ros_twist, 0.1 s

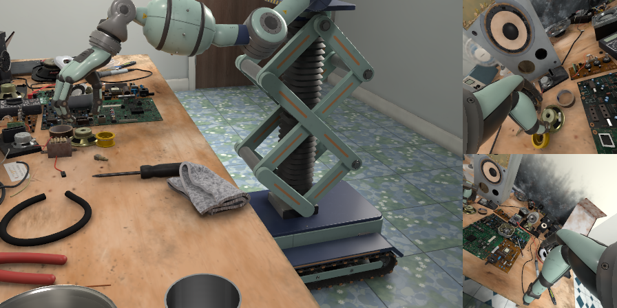R 506 30 277, 0 0 -100, 100 0 0, 96, tips 15 -12 123, 21 106 124, 4 106 125, -13 107 122. L 727 444 66, -1 1 -100, -92 -40 1, 46, tips 15 -16 124, 21 -77 125, 4 -77 125, -13 -78 122. Camera 721 1451 404, -28 -87 -41, -95 30 2

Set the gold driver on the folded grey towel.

right_twist: {linear: {x: 0.000, y: 0.000, z: 0.000}, angular: {x: 0.00, y: 0.00, z: 0.00}}
right_gripper: {position: 0.096}
right_thumb: {thumb_x: 0.000, thumb_y: 0.000, thumb_z: 0.000}
right_index: {index_x: 0.000, index_y: 0.000, index_z: 0.000}
right_middle: {middle_x: 0.000, middle_y: 0.000, middle_z: 0.000}
right_ring: {ring_x: 0.000, ring_y: 0.000, ring_z: 0.000}
left_twist: {linear: {x: 0.005, y: -0.002, z: -0.081}, angular: {x: 0.00, y: 0.04, z: 0.10}}
left_gripper: {position: 0.046}
left_thumb: {thumb_x: 0.000, thumb_y: 0.000, thumb_z: 0.000}
left_index: {index_x: 0.000, index_y: 0.000, index_z: 0.000}
left_middle: {middle_x: 0.000, middle_y: 0.000, middle_z: 0.000}
left_ring: {ring_x: 0.000, ring_y: 0.000, ring_z: 0.000}
